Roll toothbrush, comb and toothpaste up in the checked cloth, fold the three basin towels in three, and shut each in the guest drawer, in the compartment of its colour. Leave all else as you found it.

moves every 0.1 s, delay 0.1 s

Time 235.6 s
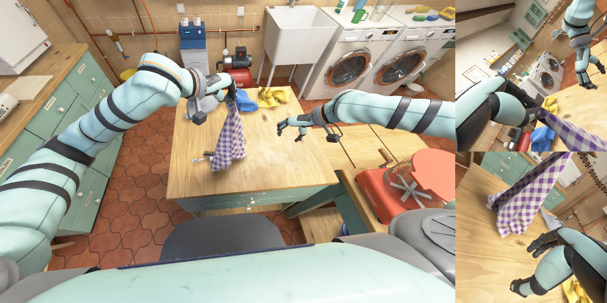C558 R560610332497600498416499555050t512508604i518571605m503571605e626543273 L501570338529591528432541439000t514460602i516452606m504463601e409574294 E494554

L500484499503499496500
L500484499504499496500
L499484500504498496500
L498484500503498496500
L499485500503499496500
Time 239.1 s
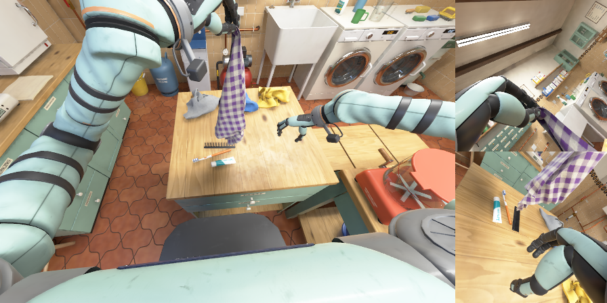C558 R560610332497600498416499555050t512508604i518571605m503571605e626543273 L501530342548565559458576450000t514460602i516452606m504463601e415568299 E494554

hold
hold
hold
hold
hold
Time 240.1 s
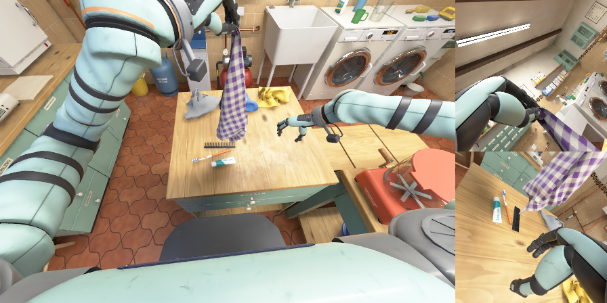C558 R560610332497600498416499555050t512508604i518571605m503571605e626543273 L501530342548565559458576450000t514460602i516452606m504463601e415568299 E494554

hold
hold
hold
hold
hold
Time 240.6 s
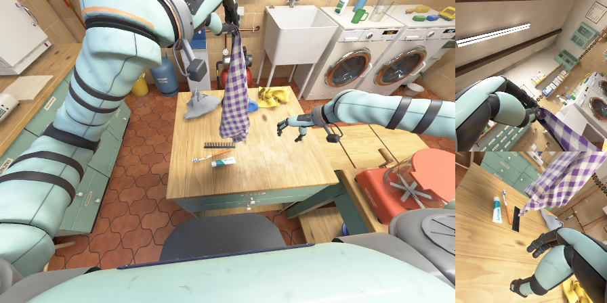C558 R560610332497600498416499555050t512508604i518571605m503571605e626543273 L501530342548565559458576450000t514460602i516452606m504463601e415568299 E494554

hold
hold
R490502498500504500500m500499500 L484498497
R482505497500508500500t500502500i500499500m501500500 L468498497
R477506495500510500500t500501500m500499500 L462498497e471505484
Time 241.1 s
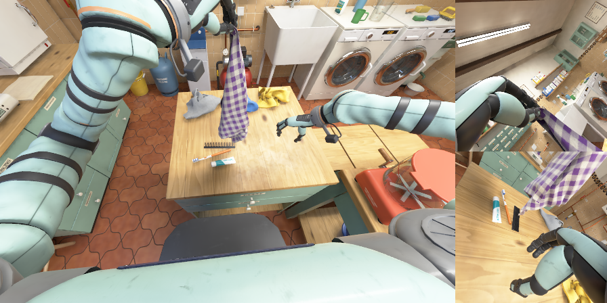C558 R559611332497600498418499557050t512508604i518571605m503571605e625543273 L498529341548565559458576450000t514460602i516452606m504463601e412568298 E494554

R476506495500510499500 L463498496e472504483
R478507496500510500500m500499500 L464499497e472503481
R479508497500510500500 L465500499e472503479
R479508497500510500500t500505500i500497500m500499500 L466500498e473502479
R478507497501510500500t500501500i500499500 L466498497e475501478
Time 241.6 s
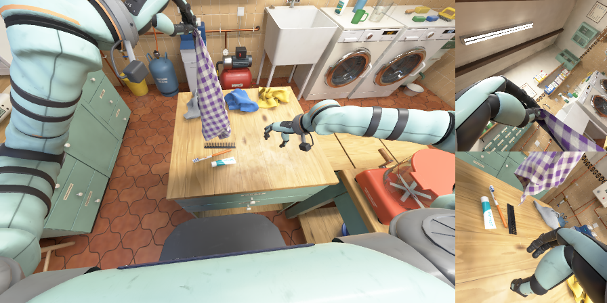C558 R547616330497600498430500571048t513509604i518570605m503570605e622550280 L478530341548565559458576450000t514459602i516452606m504463601e396570289 E494554

R478506497501510500500t500505500i500497500m500498500 L465497498e476500477
R478506497500510500500t500500501i500499500m500499500 L463498498e477499475
R479508496500510500500t500499500m500499500 L463500498e479501474
R480507496501510500500t500499500 L464500498e482501474
R480507496501510500500m500499500 L464499498e484501475
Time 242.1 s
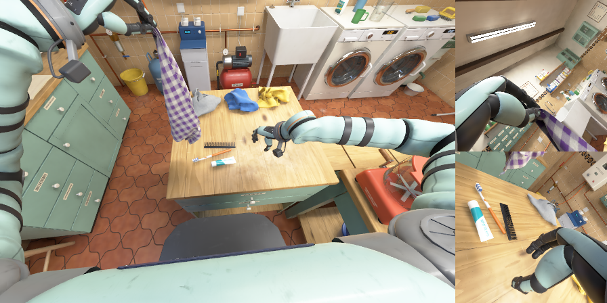C558 R534620328497600498445500584043t513512605i518567605m503568605e615561288 L459529341548565559458576450000t514459602i516452606m504463601e382570275 E494554

R480507496500509500500m500499500 L463499499e486501477
R480507498500509500500t500501500i500499500m500499500 L464499498e488502478
R481506500500509500500m500499500 L467499497e491503481
R489503499500506500500 L481499498
R497500499 L495499499
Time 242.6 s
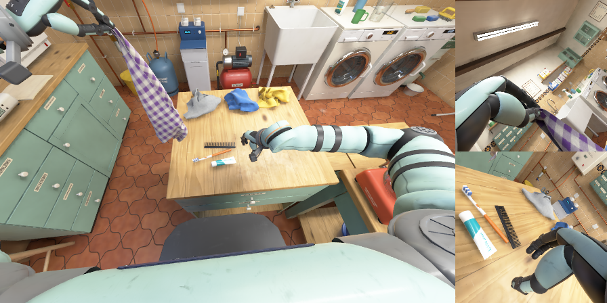C558 R523625328497600499461500592043t513512605i518567605m503567605e605572294 L439530340548565559458576450000t514459602i516452606m504463601e375571262 E494554

hold
hold
hold
hold
R501499499 L501499499
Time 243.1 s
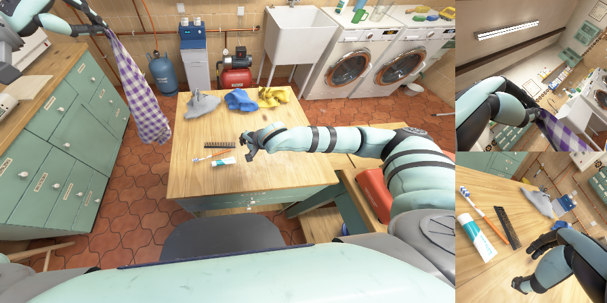C558 R522625328497600499463500593042t513512605i518566605m503567605e603573295 L437530340548565559458576450000t514459602i516452606m504463601e374571261 E494554

R502499499 L502499499
hold
R501499499
hold
hold
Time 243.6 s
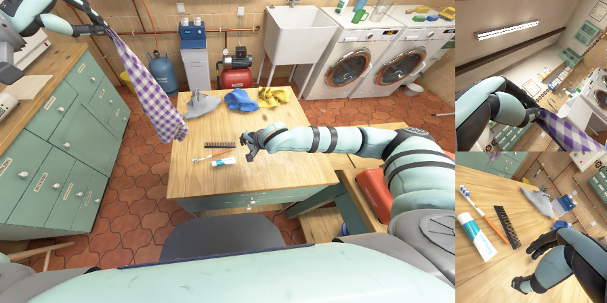C558 R522625328497600499463500593042t513512605i518566605m503567605e604573295 L437530340548565559458576450000t514459602i516452606m504463601e375571261 E494554

hold
hold
hold
hold
hold
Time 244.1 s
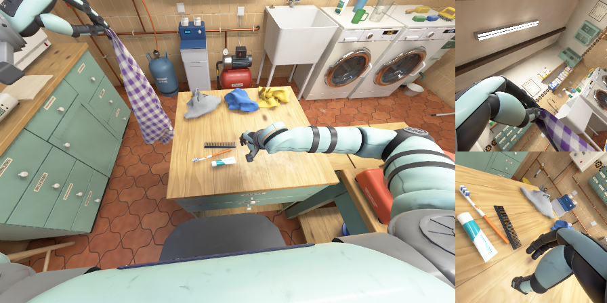C558 R522625328497600499463500593042t513512605i518566605m503567605e604573295 L437530341548565559458576450000t514459602i516452606m504463601e375571261 E494554

hold
hold
hold
hold
hold
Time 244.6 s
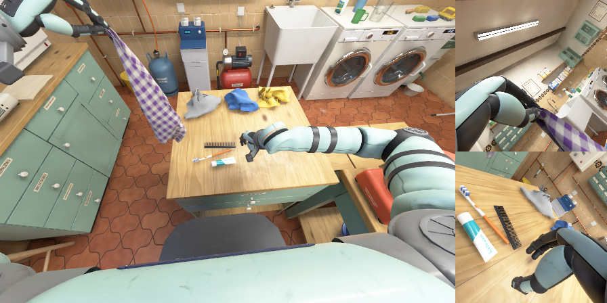C558 R522625328497600499463500593042t513512605i518566605m503567605e604573295 L437530341548565559458576450000t514459602i516452606m504463601e375571261 E494554

hold
hold
hold
hold
hold
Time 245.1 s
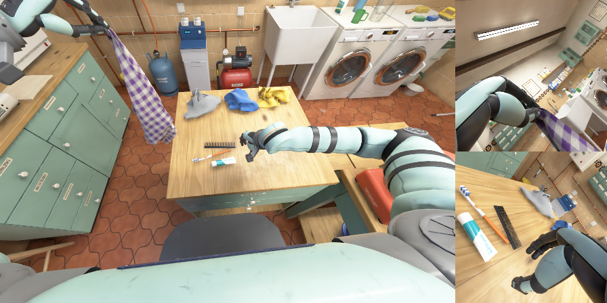C558 R522625328497600499463500593042t513512605i518566605m503567605e604573295 L437530341548565559458576450000t514459602i516452606m504463601e375571261 E494554

R488504498500502500500
R474510496500505500500
R469512495501506500500e468520511
R469511494501506500500e467518509
R470511493500506500500
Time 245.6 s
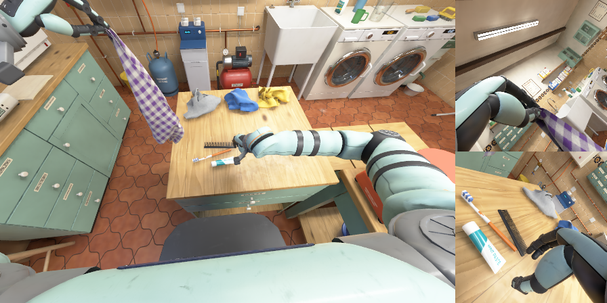C558 R513629327497600500469500595042t513512605i518566605m503567605e594579298 L437530341548565559458576450000t514459602i516452606m504463601e374571261 E494554

R471511493500506501500
R471512493501506501500
R473513493501505500500
R484513495500503500500
R496514498
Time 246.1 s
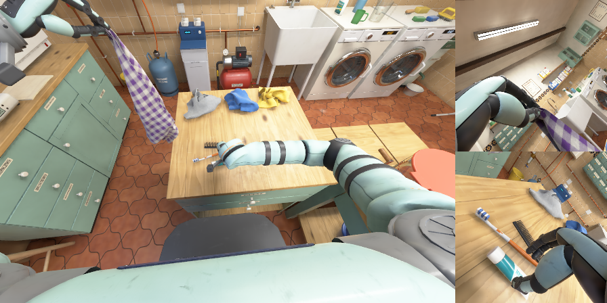C558 R496637324497600500479499598042t513512605i518566605m503567605e576590300 L437530341548565559458576450000t514459602i516452606m504463601e375571261 E494554

R501514499e499503498
R502514498e499502499
R501510499
R501506499
R501504499
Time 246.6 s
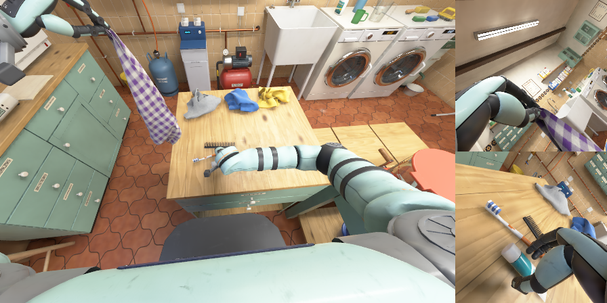C558 R495645323497600500480500598042t513512605i518566605m503567605e574592299 L438530341548565559458576450000t514459602i516452606m504463601e375571261 E494554

R501504499
hold
hold
hold
hold
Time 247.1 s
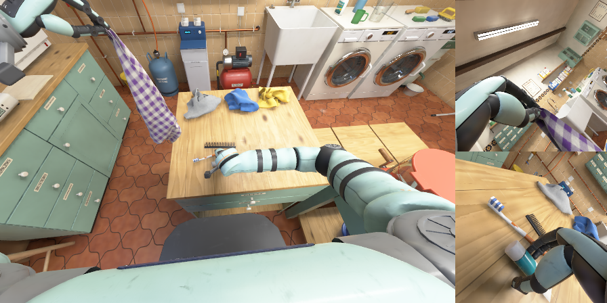C558 R495647323497600500480500598042t513512605i518566605m503567605e574593298 L437530341548565559458576450000t514459602i516452606m504463601e375571261 E494554

hold
Rt500501500i500499500m500499500
Rt500505500i500495500m500495500
hold
Ri500495500m500495500
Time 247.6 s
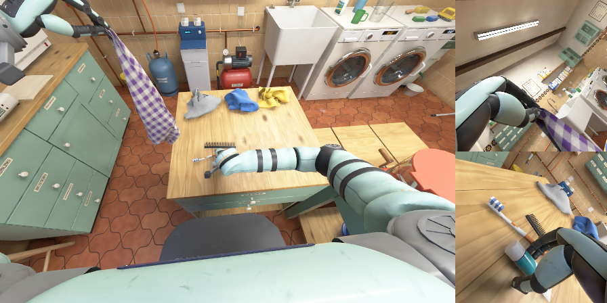C558 R495647323497600500480500598040t513513605i518565605m503566605e574593298 L437530341548565559458576450000t514459602i516452606m504463601e375571261 E494554

Rt500504500i500495500m500495500
Rt500504500i500495500m500495500
Rt500504500i500495500m500495500
Rt500504500i500495500m500495500
Rt500504500i500495500m500495500
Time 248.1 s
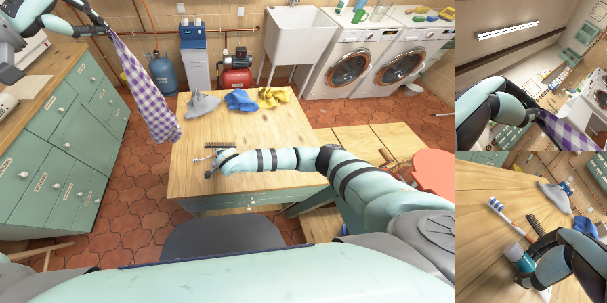C558 R495647323497600500480500598026t513519605i518557605m503558605e574593298 L437530341548565559458576450000t514459602i516452606m504463601e375571261 E494554

Rt499500500i500495500m500500499
Rt500503499i500498499m500499499
Rt500508498i499497499m500498499
Rt501513497i499495498m500496499
hold
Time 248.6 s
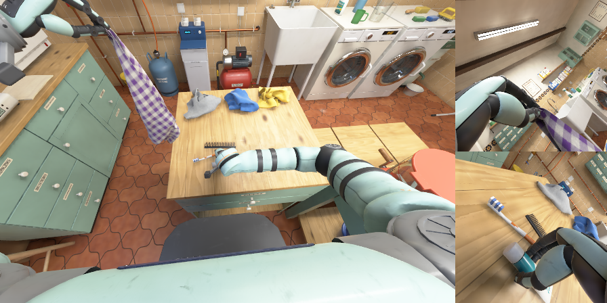C558 R495647323497600500480500598023t513520605i518554605m503556605e574593298 L437530341548565559458576450000t514459602i516452606m504463601e375571261 E494554

Ri500493498m500495499
hold
hold
hold
hold
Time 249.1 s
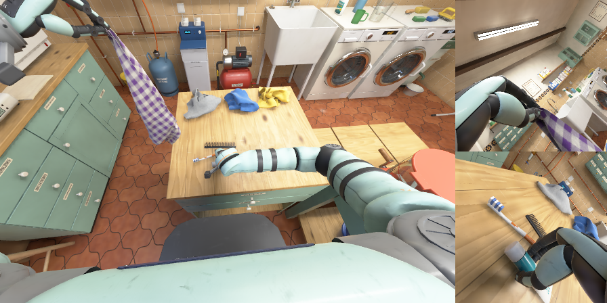C558 R495647323497600500480500598021t513521604i518554605m503556605e574593298 L437530341548565559458576450000t514459602i516452606m504463601e375571261 E494554

hold
hold
hold
hold
hold
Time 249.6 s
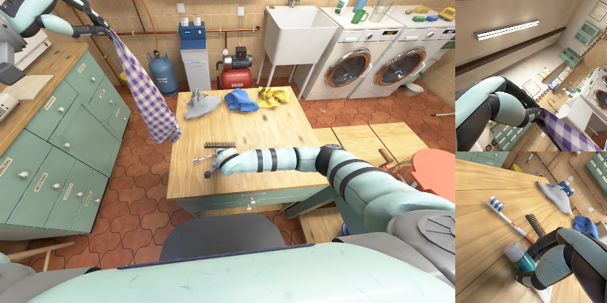C558 R495647323497600500480500598021t513521604i518554605m503556605e574593298 L437530341548565559458576450000t514459602i516452606m504463601e375571261 E494554

hold
hold
hold
hold
hold
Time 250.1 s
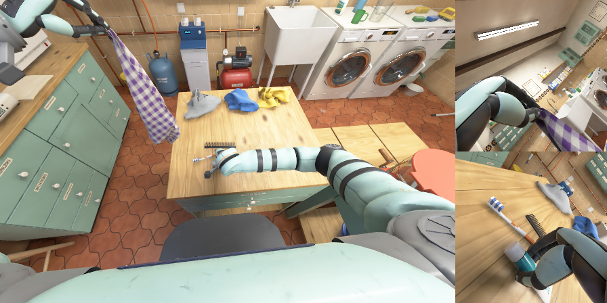C558 R495647323497600500480500598021t513521604i518554605m503556605e574593298 L437530341548565559458576450000t514459602i516452606m504463601e375571261 E494554

hold
R501495499
R501492500
R501491500
R503491499
R509490499
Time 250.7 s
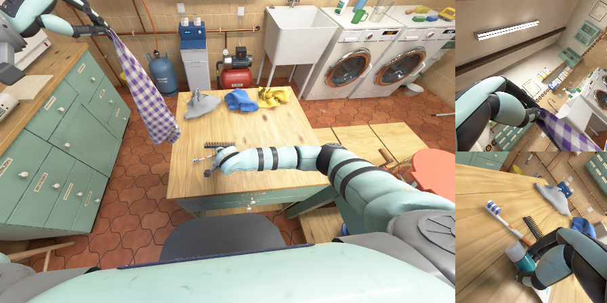C558 R495644323497600500480499598021t513521604i518554605m503556605e575593298 L437530341548565559458576450000t514459602i516452606m504463601e375571261 E494554

R515490499
R519490499
R521490499
R530493499500502500500e526490497
R540496499500503500500e534487493
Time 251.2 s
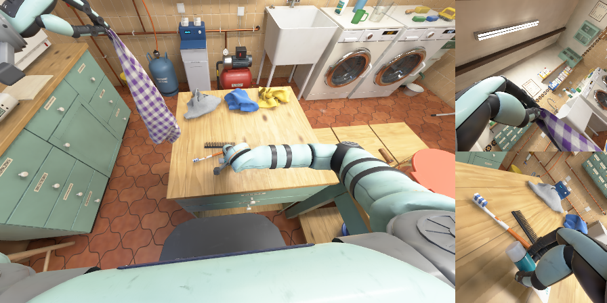C558 R504640323497600500481499598021t513521604i518554605m503556605e583590298 L437530341548565559458576450000t514459602i516452606m504463601e375571261 E494554

R543498498500503500500
R542499497500504500500
R543499498500504500500
R543500500500503499500
R543501501500503499500e531479484
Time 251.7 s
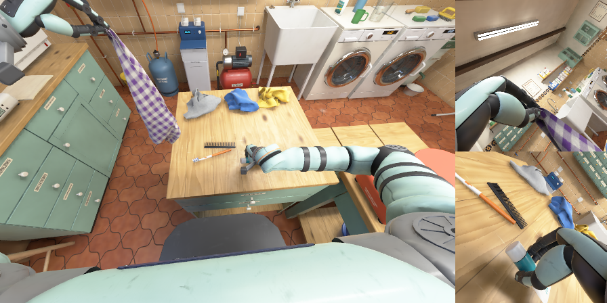C558 R528639322496600501487499599021t513521604i518554605m503556605e602583290 L437530341548565559458576450000t514459602i516452606m504463601e375571261 E494554

R544500500500504500500e530477483
R544499498500504500500e528478480
R543498496500504500500e526478479
R544498496500504500500e524476478
R541500497500503499500e520477480
